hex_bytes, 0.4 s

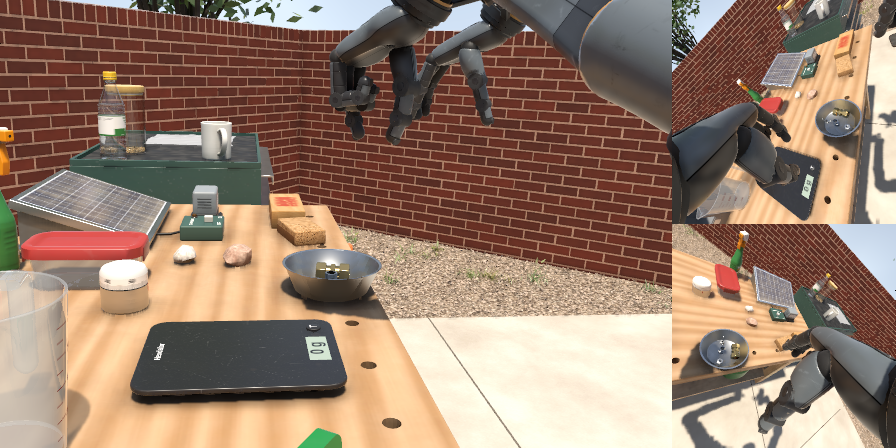R 169 60 928, 0 100 0, -80 0 60, 96, tips 17 -13 122, 29 106 124, 6 107 125, -18 107 121. L 44 67 715, 0 100 -1, 82 -1 -58, 22, tips 17 -19 124, 26 -71 125, 6 -44 75, -13 -40 67. Camera 331, 1 25 97, 100 -4 0

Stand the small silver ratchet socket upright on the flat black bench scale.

7F9805801800800801000800800800800800800800800800800800800ABC4B0A4E7FD8197CBD1F8007F17FE7FB7FE80080080080E7FE80D801
